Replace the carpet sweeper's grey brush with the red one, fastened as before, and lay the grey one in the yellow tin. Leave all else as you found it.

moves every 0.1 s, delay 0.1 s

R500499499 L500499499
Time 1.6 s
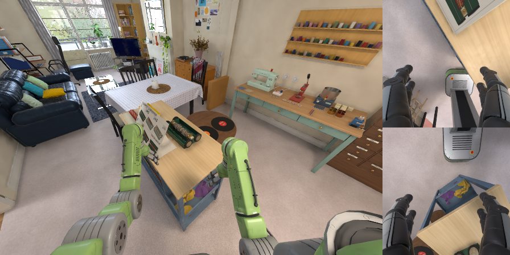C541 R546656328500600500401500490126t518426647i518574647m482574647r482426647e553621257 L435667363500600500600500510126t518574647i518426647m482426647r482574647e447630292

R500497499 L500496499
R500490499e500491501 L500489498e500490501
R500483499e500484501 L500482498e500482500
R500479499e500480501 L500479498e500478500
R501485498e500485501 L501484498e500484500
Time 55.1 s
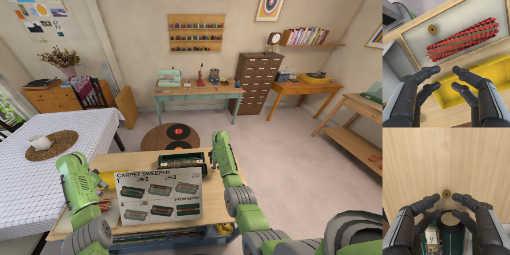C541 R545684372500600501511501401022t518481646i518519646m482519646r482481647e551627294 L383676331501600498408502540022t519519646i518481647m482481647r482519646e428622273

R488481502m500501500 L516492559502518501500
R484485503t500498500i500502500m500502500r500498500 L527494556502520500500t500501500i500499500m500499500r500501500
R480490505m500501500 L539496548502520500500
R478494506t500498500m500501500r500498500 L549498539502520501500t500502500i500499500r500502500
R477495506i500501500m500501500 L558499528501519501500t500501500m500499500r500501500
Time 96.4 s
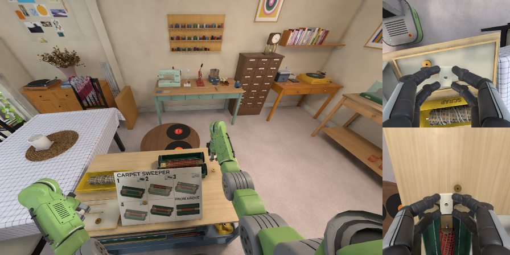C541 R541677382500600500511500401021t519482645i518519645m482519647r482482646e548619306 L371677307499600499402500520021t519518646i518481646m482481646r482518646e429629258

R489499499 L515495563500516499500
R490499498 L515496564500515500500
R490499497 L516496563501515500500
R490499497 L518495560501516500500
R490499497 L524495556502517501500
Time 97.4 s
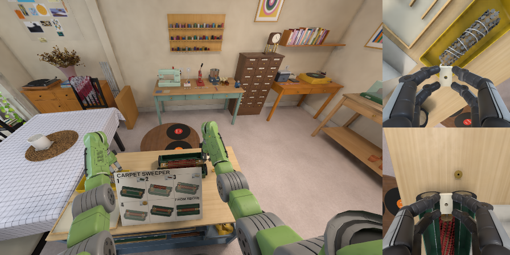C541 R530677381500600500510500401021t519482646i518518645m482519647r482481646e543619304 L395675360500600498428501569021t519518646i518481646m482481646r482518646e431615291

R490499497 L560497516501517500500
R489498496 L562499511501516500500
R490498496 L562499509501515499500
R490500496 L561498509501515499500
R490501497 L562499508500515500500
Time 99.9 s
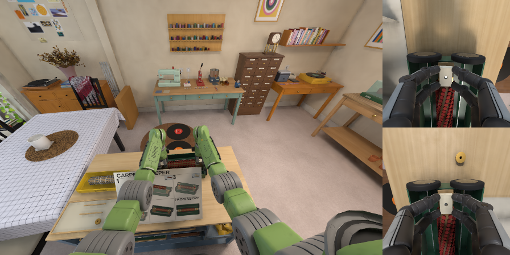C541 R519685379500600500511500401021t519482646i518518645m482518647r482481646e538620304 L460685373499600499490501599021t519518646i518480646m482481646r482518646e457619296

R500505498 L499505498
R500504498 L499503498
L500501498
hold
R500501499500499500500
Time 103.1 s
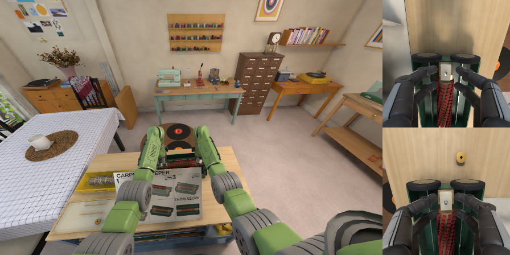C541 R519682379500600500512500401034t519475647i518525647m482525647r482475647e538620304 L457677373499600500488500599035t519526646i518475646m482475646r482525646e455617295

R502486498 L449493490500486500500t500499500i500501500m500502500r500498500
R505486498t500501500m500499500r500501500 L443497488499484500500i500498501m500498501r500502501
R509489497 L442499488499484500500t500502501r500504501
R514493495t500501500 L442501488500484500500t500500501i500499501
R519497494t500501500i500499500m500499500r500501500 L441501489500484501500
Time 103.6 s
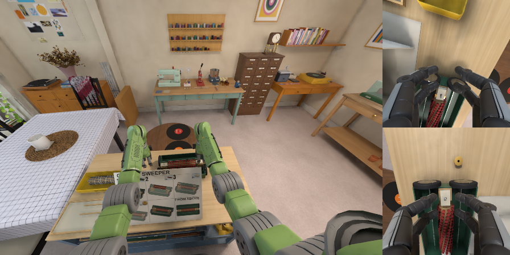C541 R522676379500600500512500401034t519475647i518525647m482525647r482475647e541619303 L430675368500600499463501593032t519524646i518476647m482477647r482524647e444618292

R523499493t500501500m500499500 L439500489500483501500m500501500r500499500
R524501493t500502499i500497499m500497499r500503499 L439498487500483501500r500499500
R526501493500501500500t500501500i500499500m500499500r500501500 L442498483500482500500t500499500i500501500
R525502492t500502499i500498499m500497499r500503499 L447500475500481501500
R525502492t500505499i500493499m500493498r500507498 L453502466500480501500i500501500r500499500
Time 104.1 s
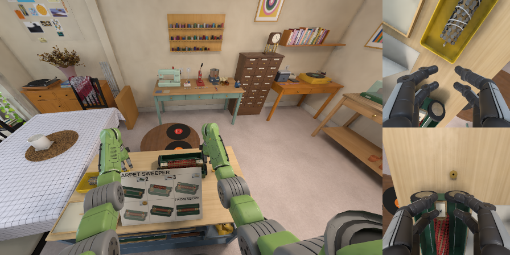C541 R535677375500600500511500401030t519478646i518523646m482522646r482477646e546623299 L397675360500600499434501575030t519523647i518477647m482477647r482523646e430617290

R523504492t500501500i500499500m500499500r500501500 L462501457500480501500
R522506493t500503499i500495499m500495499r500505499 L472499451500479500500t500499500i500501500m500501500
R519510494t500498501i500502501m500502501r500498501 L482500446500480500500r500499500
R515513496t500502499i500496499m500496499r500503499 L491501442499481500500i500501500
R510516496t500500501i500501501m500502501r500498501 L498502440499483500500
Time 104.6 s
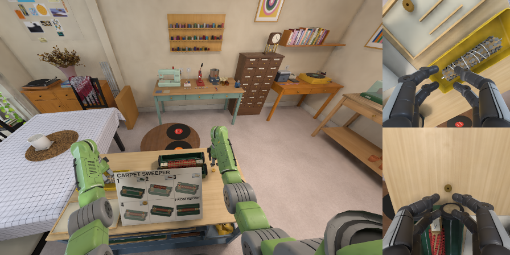C541 R544680373500600500511500401024t519480646i518520646m482518646r482481646e551626296 L383676339500600500413500550028t519522647i518478647m482478647r482522646e428626273

R506518497t500502499i500497499m500496499r500503499 L501502439499484500500t500499500i500501500m500501500
R503517498t500505499i500492498m500492498r500509498 L503501439499484500500r500499500
R502516499t500499501i500501501m500502501r500498501 L504501439499484500500r500500501
R501514498r500496502 L504507444499483500500i500501500m500501500r500499500
R501512498t500497501 L503515452498482499500t500499500
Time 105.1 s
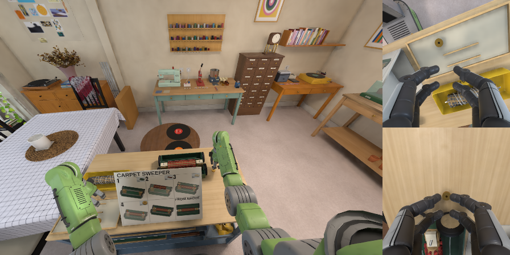C541 R546689373500600500511500401018t519482646i518516646m482515646r482484645e551628296 L384677308499600501403499523026t519521647i518479647m482479647r482522647e438633253

R500510498 L503524467498483499500i500501500m500501500r500498500
R500509499 L502530483499484500500
R500507499 L501528494499487500500r500499500
R500504500 L501521498500491500500
R501502500 L501512499500495500500
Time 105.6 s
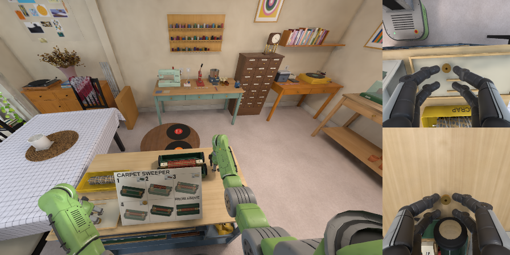C541 R546694373500600500511500401023t519480646i518519647m482519647r482481647e551629295 L384689297500600499400500495024t519520647i518480647m482480647r482520647e442639247

hold
hold
hold
hold
hold
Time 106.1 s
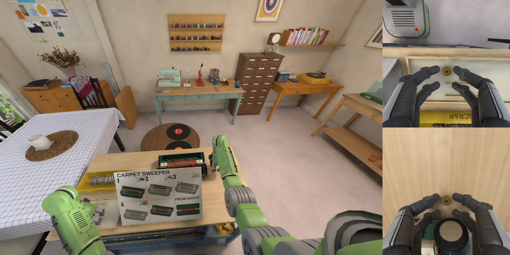C541 R546694373500600500511500401023t519480646i518519647m482519647r482481647e551629295 L384691297500600499400500493024t519520647i518480647m482480647r482520647e443640247

R500500499 L500500499
R500501499 L500501499
R500502499 L500501499
hold
hold
hold
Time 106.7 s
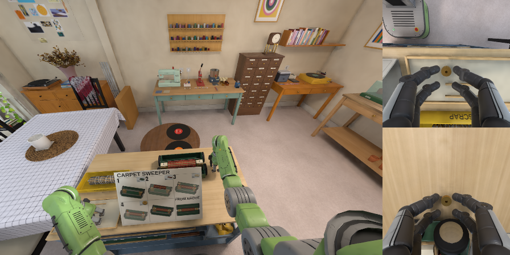C541 R546695373500600500511500401023t519480646i518519647m482519647r482481647e551629295 L384692297500600499400500493024t519520647i518480647m482480647r482520647e443640247

R499504499t500501500i500499500m500499500r500501500 L501505500t500499500i500501500r500499500
R498509498t500504499i500494498m500494498r500506498 L501511500t500496498i500506498m500506498r500494498
R498512498t500502500i500498500m500498500r500503500 L501514500t500497500i500502500m500502500r500498500
R498512498i500498499m500498499r500503499 L501513500t500499500i500502500m500502500r500498500
R499511499t500504499i500494498m500494498r500506498 L501512499t500496499i500505498m500505498r500495498
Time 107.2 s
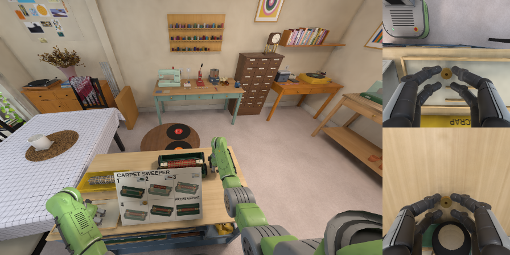C541 R545700372500600500511500401017t519483646i518516646m482516646r482485646e551630295 L384698297501600499400501493018t519517646i518483646m482483646r482517646e443641247

R501508499t500501500i500500501m500499500r500501500 L501509499t500499500i500501500m500501500r500499500
R501504499t500503499i500496499m500496499r500504499 L500505499t500497499i500505499m500504499r500495499
Rt500498501i500503502m500503502r500497502 Lt500501501i500498502m500499502r500502502
Rt500499501i500502501 Lt500499500i500502500m500502500r500498500
Rt500501501i500500501m500500501r500500501 Lt500499501i500500501m500500501r500500501
R501499499t500504500i500495500m500496500r500505500 Lt500496500i500504500m500504500r500496500
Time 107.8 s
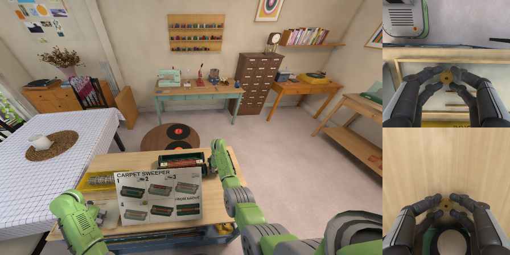C541 R545702372500600500511500401015t519484647i518515647m482515647r482485647e550631296 L384700297501600499400500493012t519514646i518486646m482486646r482513646e443642247

Rt500505500m500495500
Rt500505500i500495500m500495500r500505500 L501499499t500496500i500504500m500504500r500496500
Rt500505500i500495500m500495500r500505500 Lt500496500i500504500m500504500r500496500
Rt500505500i500495500m500495500r500505500 Lt500496500i500504500m500504500r500496500
Rt500505500i500495500m500495500r500504500 Lt500496500i500504500m500504500r500495500
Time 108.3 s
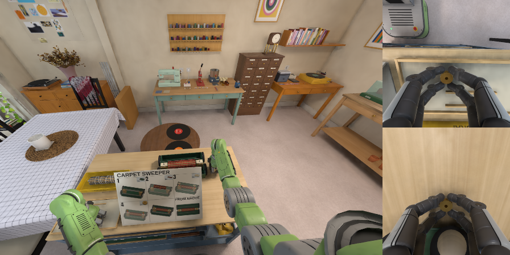C541 R545702372500600500511500401001t519491647i518508647m482509647r482492647e551631296 L384700297500600499400500493002t519509646i518491646m482491646r482509646e443642247

Rt500503499i500496499m500496499r500504499 Lt500496500i500504500m500504500
Rt500507497i500490496m500490496r500510496 Lt500498499i500504499m500504499r500497499
Rt500508496i500488494m500488494r500513494 Lt500494497i500509496m500509496r500491496
Rm500489495 Lt500492497i500512495m500512495r500489495
Ri500489495 Li500511495m500511495
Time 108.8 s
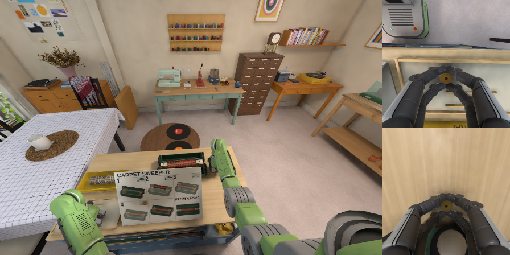C541 R545702372500600500511500401000t519494646i518506647m482506647r482495647e551631296 L384700297500600499400500493000t519506646i518494646m482494646r482506646e443642247

Rr500511495 Lt500493497
hold
Lr500489495
R501498499 L500498499500499500500
R501492499500498500500 L501489499500497500500
R501483499500495500500 L501478500500494500500
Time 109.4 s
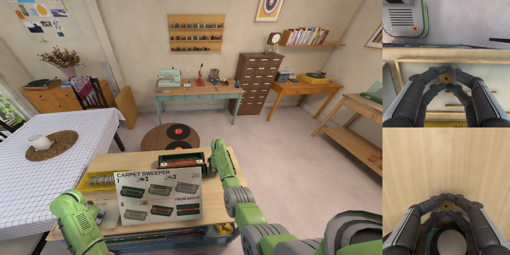C541 R545702372500600500511500401000t519494646i518506647m482506647r482495647e551631295 L384699297501600499400500492000t519506646i518494646m482494646r482506646e443642247

R501471499500491500500 L501465501500491500500
R501463499500488500500 L501458503500487500500
R498457500500486500500 L501457515500484500500
R495458500500483500500 L500463530500481500500
R493468500499479500500 L498475547500481500500
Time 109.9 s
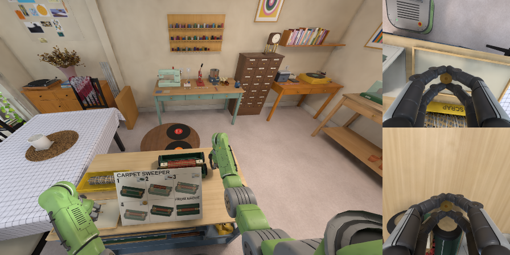C541 R544683373500600501533501406000t519494646i518506647m482506647r482495647e550627296 L384680304500600500405500467000t519506646i518494646m482494646r482506646e439636252

R492481501499475500500 L496487557500481499500
R491489501499471500500 L496494562500482499500
R492493501499470500500 L497495562501482500500
R492494500500470500500 L500495560501481501500
R492495500500470500500 L505494558501480501500
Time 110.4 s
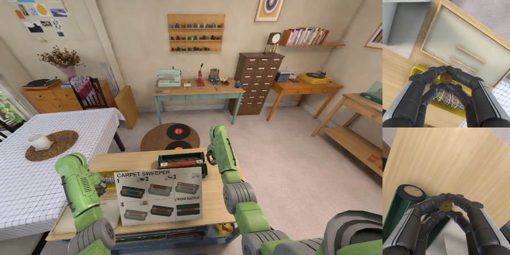C541 R540677373500600500574500433000t519494646i518506647m482506647r482495647e549622296 L383676333501600498421500438000t519506646i518494646m482494646r482506646e428630273

R492495499500469500500 L514494556502479501500
R491496500500469501500 L525495554502478500500
R490497500500470501500 L537497547502477500500
R490497501500470500500 L546497540501477501500
R490497502500470500500 L554499530501478501500
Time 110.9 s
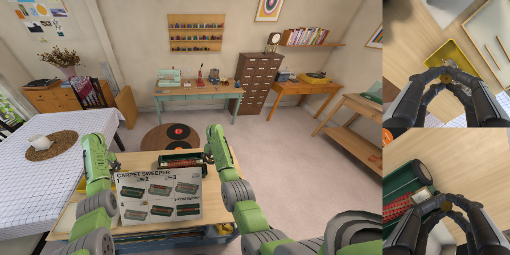C541 R535675374500600500597500475000t519494646i518506647m482506647r482495647e546619297 L394675358501600499447500415000t519506646i518494646m482494646r482506646e430622290

R490497501500469500500 L558499522501479500500
R490497500500469501500 L561499514501480500500
R491497500501470501500 L562498510501481500500
R492499500501470500500 L562499508501482500500
R493501500500470500500 L561499507501482499500
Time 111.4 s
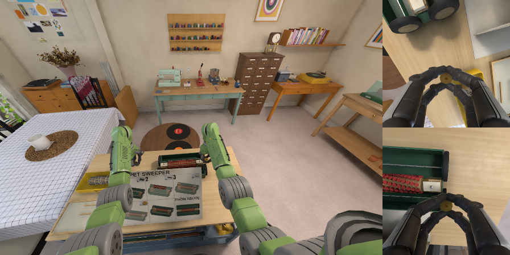C541 R529675375500600500594500534000t519494646i518506647m482506647r482495647e544616298 L426674368500600500484500401000t519506646i518494646m482494646r482506646e443624293

R493501501500470500500 L559499507501483499500
R493502501500472500500 L556500506500483499500
R493506500500476500500 L545506505500483500500
R494509499500481501500 L531512503500483500500
R496510498501486501500 L516514501501485499500
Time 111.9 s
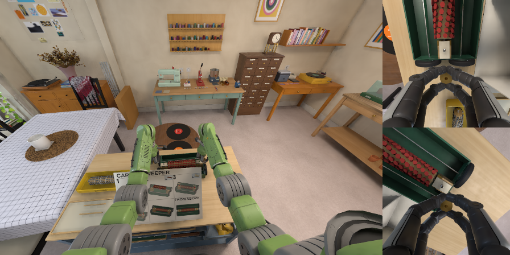C541 R525677376500600499571500570000t519494646i518506647m482506647r482495647e542615300 L450676371499600500511500401000t519506646i518494646m482494646r482506646e454625295

R498508498501491500500 L506512499501489499500
R499504498501495500500 L500507498501494499500
R499500499500498500500 L499502498500498500500
hold
hold
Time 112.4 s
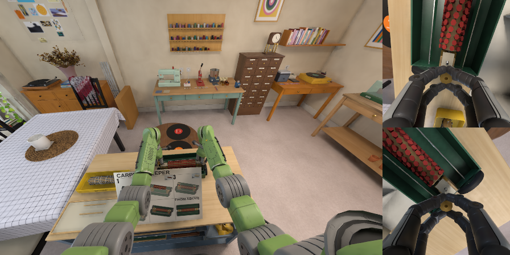C541 R524680376500600500562500578000t519494646i518506647m482506647r482495647e542616300 L453681372500600500525500403000t519506646i518494646m482494646r482506646e455626295

hold
hold
L500498498
hold
hold
L500499498
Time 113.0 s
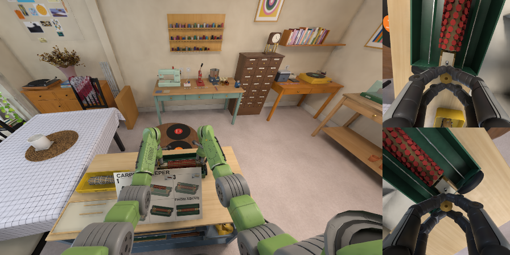C541 R524680376500600500562500578000t519494646i518506647m482506647r482495647e542616300 L452681372500600500525500403000t519506646i518494646m482494646r482506646e455626295

hold
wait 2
Le500491501
Le500487501
Le500486501
Le500486501
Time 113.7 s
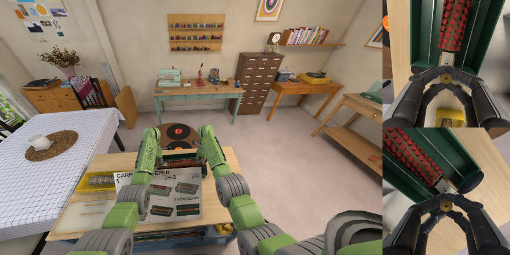C541 R524680376500600500562500578000t519494646i518506647m482506647r482495647e542616300 L452681372500600500524500403000t519506646i518494646m482494646r482506646e455623294

Le500485501
Le500483502
hold
hold
hold
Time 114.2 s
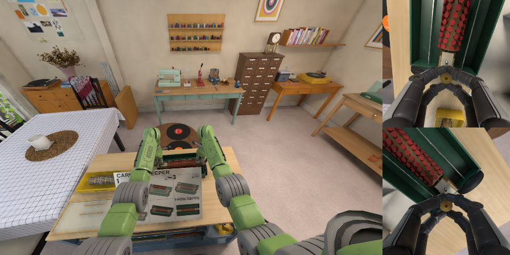C541 R524680376500600500562500578000t519494646i518506647m482506647r482495647e542616300 L452681372500600500524500403000t519506646i518494646m482494646r482506646e455617294

R495499502 L506498500
R490499505 L512498501
R488499507 L514498502
R489500507 L512499502
R493500505 L508499501
R496500502 L505499499
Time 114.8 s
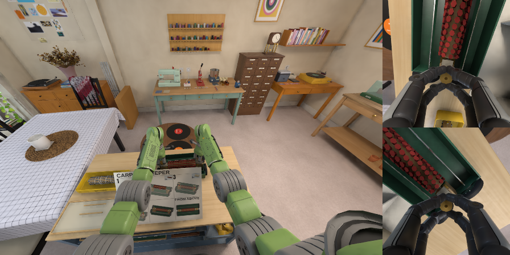C541 R519680379500600500562500578000t519494646i518506647m482506647r482495647e539613304 L458680373500600500525500403000t519506646i518494646m482494646r482506646e457617295

R499503499 L502501498
R500506498 L501504498
R500507498 L500506498
R500506498 L500506499
R500504498 L500504499
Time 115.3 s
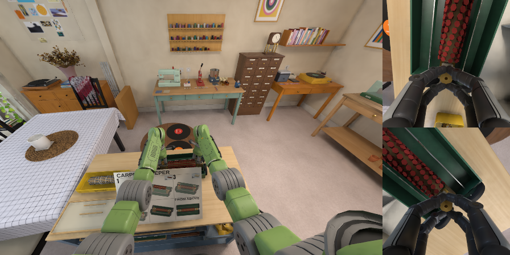C541 R519683380500600500562500578000t519494646i518506647m482506647r482495647e539614304 L458682373500600500524500403000t519506646i518494646m482494646r482506646e457618296

L500501499t500495498i500507497m500507497r500493497
hold
R500499498t500505498i500492497m500492497r500508497
hold
hold
R500500499500523500500t500508496i500487494m500487494r500513494 L499499499500523500500t500492496i500512494m500512494r500488494e500493503
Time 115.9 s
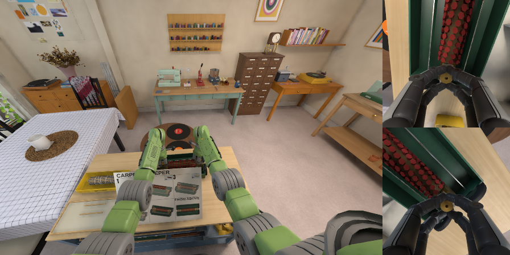C541 R519684379500600500564500577000t519494646i518506647m482507647r482495647e539614304 L458683373500600500522500403000t519506647i518494647m482494646r482506646e457618295

R500500499500546500500t500512494i500482491m500482491r500518491 L499499498500546500500t500489495i500516492m500516492r500484492
R500500499500558500500t500513494i500481490m500481490r500519490 L500499498500557500500t499488494i500518491m500517491r500482491
R500499498500558500500t500515492i500479488m500478488r500521488 L500499498500558500500t499487493i500520489m500519490r500480489
R500499498500558500500t500514492i500479488m500476487r500523487 L500499498500559500500t499486492i500522488m500521488r500478488
R500499498500558500500 L500499498500559500500t500485492i500523487m500522488e500489503
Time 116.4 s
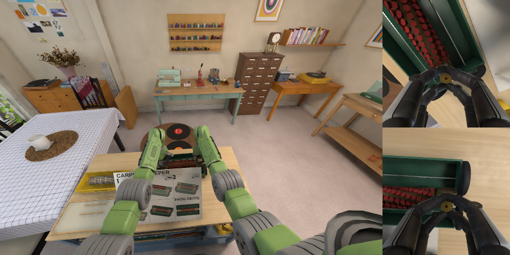C541 R519684380500600500600500498000t519496646i518503646m482506647r482496646e539617304 L459683373500600500438500422000t519504646i518494646m482494646r482505646e457615295

R500499498500559500500 L500499498500558500500
R500499498500559500500 L499499498500558500500
R500499498500559500500 L499499498500558500500
R499499498500558500500 L500499498500559500500
R499499498500558499500 L500499498500559500500
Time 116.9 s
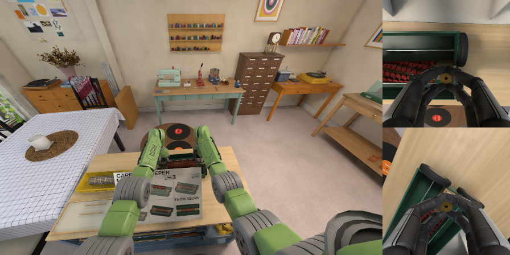C541 R520684380499600500549500413000t519496646i518502645m482506647r482496646e539620304 L459684373500600500401500513000t519504646i518494646m482495646r482505646e457611295

R499500498500558500500 L499499498500558500500
R499500498500559500500e500500502 L499499498500558500500e500500503
R499499498500559500500 L500499498500558500500
R499499498500559500500 L500499498500559500500
R500499498500558500500e499500502 L499499498500559500500e500501502
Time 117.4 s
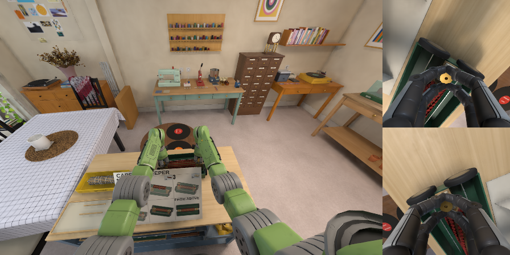C541 R520684379500600500450500413000t519494646i518503646m482506647r482496646e538621304 L459683373500600499460501592000t519504646i518494646m482495646r482505646e457609296

R500499499500558500500t499516492 L499499498500559500500
R500499499500558500500 L499499498500558500500
R500499499500559500500e499499503 L499499498500558500500e500501502
R500499499500559500500 L499499498501558500500
R500499498500559500500 L499500498501559500500r500477487
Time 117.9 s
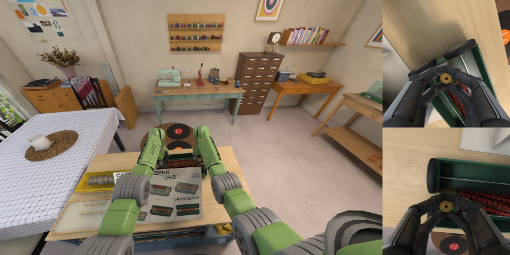C541 R520683379500600500400500498000t519494647i518504646m482506647r482496646e538621304 L459683373499600500558500581000t519504646i518494646m482495646r482505646e457610296

R500499498500558501500e500499502 L500500498500559500500e500498502
R500499499500558501500 L500499498500559500500
R500499499500558500500e500497503 L500499498500558500500e500502502
R500499498500559500500 L500500498500558500500
R500499498500559500500m500477487r500522487 L500500498500559500500t499486492r500478487
